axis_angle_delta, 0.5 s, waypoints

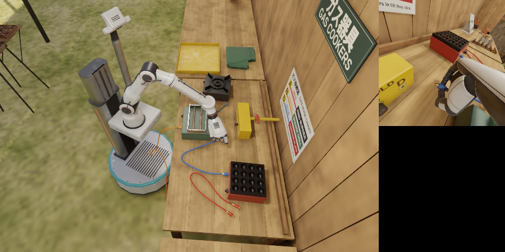R 734 143 857, 23 18 -96, 64 -77 0, 1, tips 24 50 153, 26 83 156, 9 63 89, -14 60 80, -31 59 72. Base. Camera 984 -760 2212, -31 52 -80, 88 48 -2

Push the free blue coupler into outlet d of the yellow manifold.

position: -0.8 5.3 0.2; rotation: -0.04 0.10 -0.99 13.4; gripper: 0.0; thumb: 0.3 1.7 -0.7; index: 0.3 -1.7 -0.8; middle: 0.0 0.1 -0.1; ring: 0.0 0.1 0.0; little: 0.1 -0.1 0.1
base: 0.0 0.0 0.0
